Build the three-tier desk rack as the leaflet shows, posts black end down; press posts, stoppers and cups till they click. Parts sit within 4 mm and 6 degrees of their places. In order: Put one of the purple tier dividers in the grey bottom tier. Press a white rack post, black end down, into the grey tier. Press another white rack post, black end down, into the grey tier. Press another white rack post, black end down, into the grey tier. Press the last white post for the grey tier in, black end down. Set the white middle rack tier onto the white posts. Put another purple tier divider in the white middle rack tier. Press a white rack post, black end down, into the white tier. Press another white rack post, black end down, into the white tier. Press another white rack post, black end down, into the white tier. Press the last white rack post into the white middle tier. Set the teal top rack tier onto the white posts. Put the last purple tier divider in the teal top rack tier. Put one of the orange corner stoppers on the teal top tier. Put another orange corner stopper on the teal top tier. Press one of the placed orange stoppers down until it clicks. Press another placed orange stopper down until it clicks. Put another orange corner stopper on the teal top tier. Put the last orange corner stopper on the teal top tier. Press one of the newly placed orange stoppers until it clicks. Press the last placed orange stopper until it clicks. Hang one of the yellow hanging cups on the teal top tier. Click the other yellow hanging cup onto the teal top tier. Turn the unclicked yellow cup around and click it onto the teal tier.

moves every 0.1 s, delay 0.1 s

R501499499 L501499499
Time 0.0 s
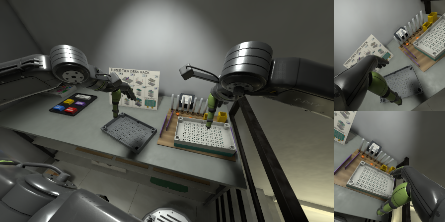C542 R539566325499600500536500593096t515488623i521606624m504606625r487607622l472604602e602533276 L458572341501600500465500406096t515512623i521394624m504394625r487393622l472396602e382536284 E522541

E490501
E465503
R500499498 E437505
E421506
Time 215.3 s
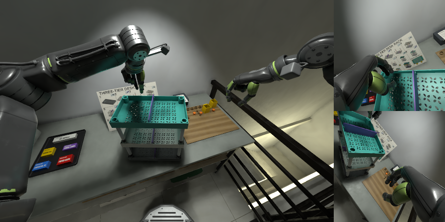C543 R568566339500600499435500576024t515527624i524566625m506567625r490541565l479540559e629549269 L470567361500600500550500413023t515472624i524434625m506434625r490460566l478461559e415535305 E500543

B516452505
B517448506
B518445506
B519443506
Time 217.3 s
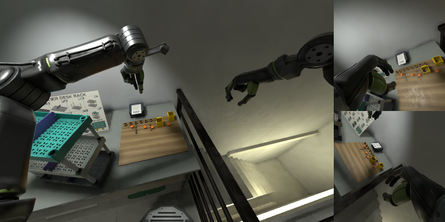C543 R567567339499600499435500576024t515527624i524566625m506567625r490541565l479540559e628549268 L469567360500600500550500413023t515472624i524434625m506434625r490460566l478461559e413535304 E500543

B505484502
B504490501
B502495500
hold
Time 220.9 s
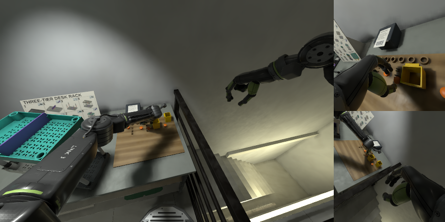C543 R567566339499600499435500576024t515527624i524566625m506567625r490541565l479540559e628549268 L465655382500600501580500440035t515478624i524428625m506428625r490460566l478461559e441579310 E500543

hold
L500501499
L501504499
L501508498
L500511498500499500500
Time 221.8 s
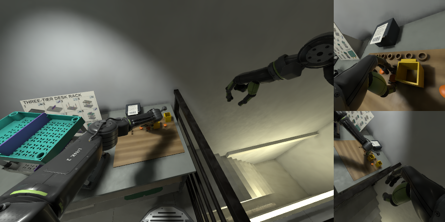C543 R567566339499600499435500576024t515527624i524566625m506567625r490541565l479540559e628549268 L466663381500600500581500441035t515478624i524428625m506428625r490460566l478461559e445584308 E500543

L499501499
hold
R499499499 L499499499
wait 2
L499500499m500498500
hold
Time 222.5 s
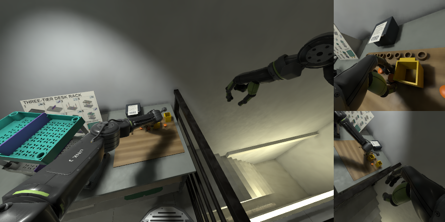C543 R568566339499600499435500576024t515527624i524566625m506567625r490541565l479540559e628549269 L466664382500600501581500441034t515478624i524428625m506429625r490460566l478461559e446584308 E500543

L500500498
Lm500498501
Lm500498501
hold
Lt500495500i500505500m500504501
Lt500498500i500501500m500500501
Lt501488498i499505499m500505499r500500498l501500499
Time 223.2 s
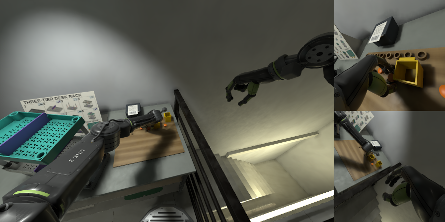C543 R568566339499600499435500576024t515527624i524566625m506567625r490541565l479540559e628549269 L466664382500600501581501441031t515476624i524430625m506430625r490460566l478461559e446584308 E500543

Lt502477493i499511497m500511496r500500497l501500497
Lt503470489i498515496m500515494
Lr500500497l501500497
Li498515496m499517494r500500497l501500498
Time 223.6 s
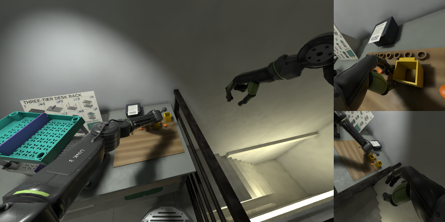C543 R568566339499600499435500576024t515527624i524566625m506567625r490541565l479540559e628549268 L466664382500600501580500441019t517466622i524433625m506430625r490460563l479461557e446584308 E500543

Lt500479492l500500498
L498500498m499518493r500500497l500500498
L498497498i498512496l500500498
L498492497r500500497l500499498
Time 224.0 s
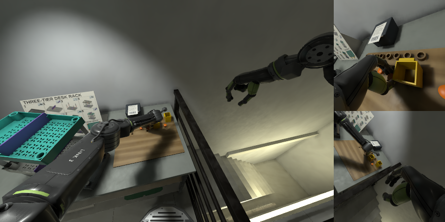C543 R567566339499600499435500576024t515527624i524566625m506567625r490541565l479540559e628549268 L466664382500600501580500440017t516466622i524436625m506431626r491460560l479461554e446584308 E500543

L498481497t502476490i498515495m499517493l500499498
L499471498t502478492i499513496m500513496r499499498e489482506
L499462499t501483494i499510497m500509497l500499499
L499456500t502481494m500510497l500499499
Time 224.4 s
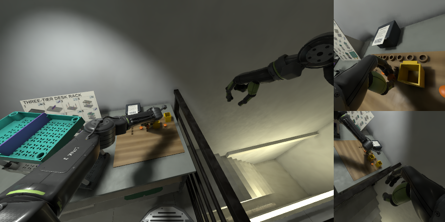C543 R568567339499600500435500576024t515527624i524566625m506567625r490541565l479540559e629549268 L466655381500600501580501441015t516466623i524437624m506435625r490459557l479460552e440577310 E500543

L499453500t502481494r500499499
L499452499t502479492i498510497m500510496
L498451498t502477491i498511497m500511495r500498499e490473504
L498450498i498513496m500512495e493472504
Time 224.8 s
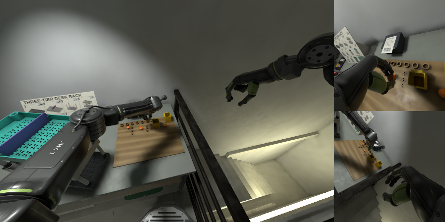C543 R568567339499600499435500576024t515527624i524566625m506567625r490541565l479540559e629549268 L466635381500600501581500441016t516467623i523436625m506435625r490458556l478459551e434566312 E500543

L498451498i499512496e494475502
R498498499500501500500 L499454497499502500500e496477502
R497499501500504500500 L500458495499505500500t501482494i499510498m500510497e494478501
R496499503500506500500 L504461493500508500500t501487496i498507498m500507498
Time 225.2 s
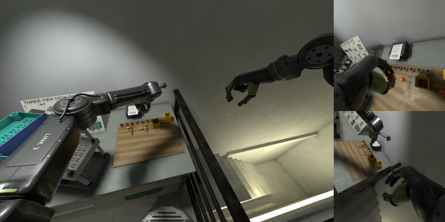C543 R567567339499600499436500577024t515527624i524566625m506567625r490541565l479540559e628549269 L466615381500600500579500439015t516467623i524437625m506435625r490457556l478459551e430556312 E500543

R495498505500509500500 L506467489500513500500
R494498507500512500500 L508473486500516500500t501488497i498506498m500506498
R494499507500513499500 L508476484500517500500i499505498
R494498507501513499500 L508477484500518500500t501488496
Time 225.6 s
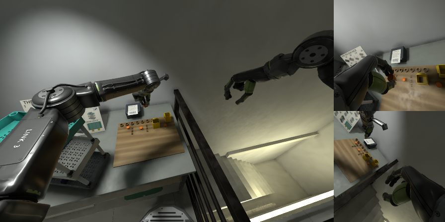C543 R566566342499600499448500586024t515527624i524566625m506567625r490541565l479540559e627548272 L469601376500600501565501424016t515468624i523437625m506435625r490457556l478459551e423549310 E500543

R494498507501513500500 L508477485500518499500m500505498
R494499507500514500500 L508477486499518499500t501489496i499505499
R494499507500514500500 L509477486499518500500t501488496i499506499e488488494
R494498508500513500500 L509477485500518500500t501487496m500507498e489487494
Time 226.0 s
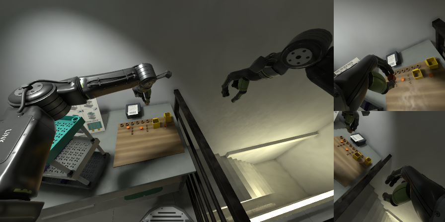C543 R564566346499600499467500594024t515527624i524566625m506567625r490541565l479540559e625546276 L474591370500600500542500409017t516467624i523436625m506435625r490457556l478459551e417544308 E500543

R494498508500513500500 L509476484500518500500t501486496i499508498
R494499508500513499500 L509478484500518500500i499507498
R494499508500513499500 L509480484500518499500t501487496
R494499508500513500500 L508482484500518499500t501488496m500506498
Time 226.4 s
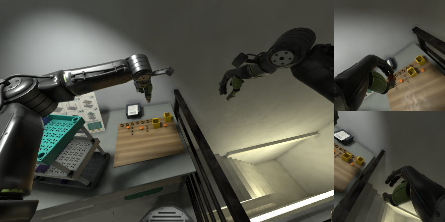C543 R562566350499600499486501599024t515527624i524566625m506567625r490541565l479540559e621545281 L478582364500600501516501401016t516467624i524437625m506435625r490457556l478459551e412541305 E500543

R494499507500513500500 L508485484500518500500t501489496i499506498
R494500507500514500500 L508488483499518500500t501489497
R494499507501514499500 L508489483499518500500i499505498m500505498
R494499508501513499500 L508489484500518500500e492497495
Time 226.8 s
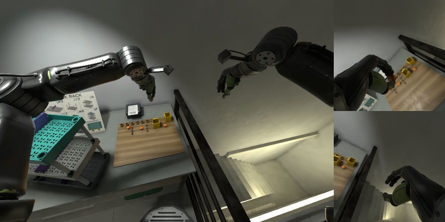C543 R560567354499600499507501600024t515527624i524566625m506567625r490541565l479540559e617543287 L482576357500600500489500401017t516468624i524437625m506435625r490457556l478459551e409540303 E500543

R494499508500513500500e487492513 L508489484500518499500
R494499508500513500500 L508490484500518499500
R494498507500513500500 L508489483500518500500
R494499507500513500500 L508489483499518500500
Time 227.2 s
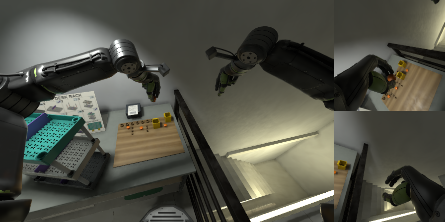C543 R558567358499600500527500596024t515527624i524566625m506567625r490541565l479540559e611541292 L487572351500600500462500408017t516467624i524436625m506435625r490457556l478459551e406539301 E500543

R495499507500513500500 L509489484499517499500
R495499506500512499500 L507491486500515499500
R496499504500509499500 L505493489500511500500
R497499502500505500500 L503495492500507500500t501488496i499506499m500506498
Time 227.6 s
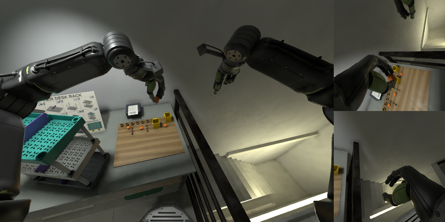C543 R556567362499600500544501590024t515527624i524566625m506567625r490541565l479540559e605539296 L490568345501600500441500419017t516467624i524436625m506435625r490457556l478459551e405539300 E500543

R499500500500502500500 L502497496500504500500
L500499498
hold
hold
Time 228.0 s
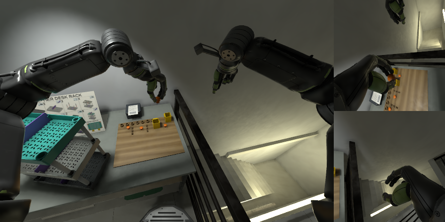C543 R555567362499600499547501588024t515527624i524566625m506567625r490541565l479540559e605539297 L491567344500600500437500423016t516467624i524436625m506435625r490457556l478459551e405539301 E500543

Lt501489497m500505498
B500505501
L500499499 B501513504
B501522507
Lt501490497 B501531510
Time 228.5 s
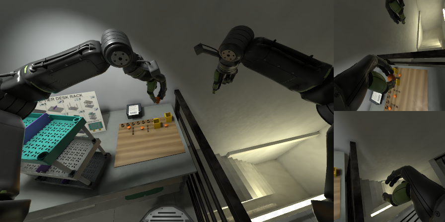C543 R555567362499600499547501588024t515527624i524566625m506567625r490541565l479540559e601539298 L490567344500600500437500422017t516467624i524436625m506435625r490457556l478459551e402539300 E500543

B501539513
Li499505499 B502546515
Li499505498m500504499 B502552517
B501556518
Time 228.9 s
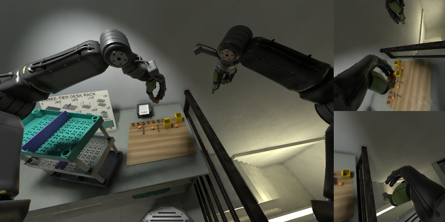C543 R555567362499600499547501588024t515527624i524566625m506567625r490541565l479540559e600539298 L490567344500600500437500422017t516467624i524436626m506435625r490457556l478459551e401539300 E500543

B501560519
B502562520
R498498498 Lt501489496m500505498 B502563520
Li499506498 B501562520
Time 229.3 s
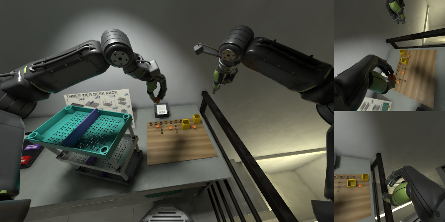C543 R555567362499600499547501588024t515527624i524566625m506567625r490541565l479540559e601539298 L491567344500600500437500422017t516467624i524436625m506435625r490457556l478459551e401539300 E500543

Lt501488496m500506498 B501561520
Lt502487496i499507498 B502557519
Lt502485495i499508498m500507498 B502553517
B501547515
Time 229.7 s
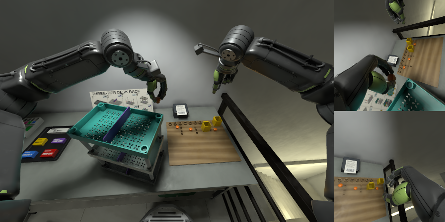C543 R555567362500600499547501588024t515527624i524566625m506567625r490541565l479540559e603539298 L491567344501600500437500422016t516467623i524436625m506435625r490457556l478459551e403539300 E500543

B501540513
B501532510
B501524507
Lt501486496i498507498 B501515505
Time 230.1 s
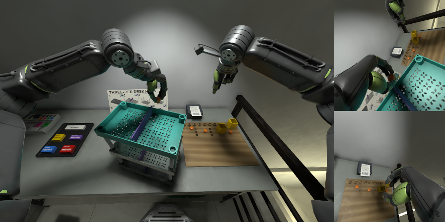C543 R556567362500600499547501588024t515527624i524566625m506567625r490541565l479540559e605539297 L492567344501600500437500422016t516467623i524437625m506435625r490457556l478459551e406539301 E500543

hold
hold
Lt501487496m500506498
Lt501488496i499507498
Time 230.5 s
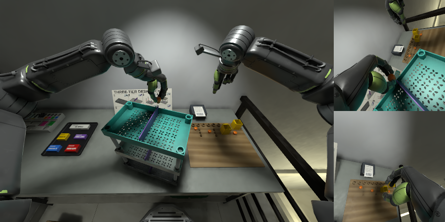C543 R556567362499600499547501588024t515527624i524566625m506567625r490541565l479540559e605539297 L492567344500600500437500422016t516467624i523436625m506435625r490457556l478459551e406539301 E500543

Li499506498m501505498
Lt500489496
hold
Lm500505498
